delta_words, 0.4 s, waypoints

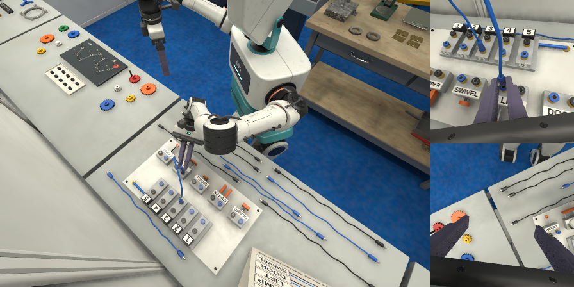R -206 591 713, 0 100 0, 29 0 -96, 128. L -132 831 360, -24 71 -67, -94 0 34, 14. Base. Camera 1767, 0 87 49, 100 0 0

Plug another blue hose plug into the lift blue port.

L down 5 away 2 close 14 B500500500
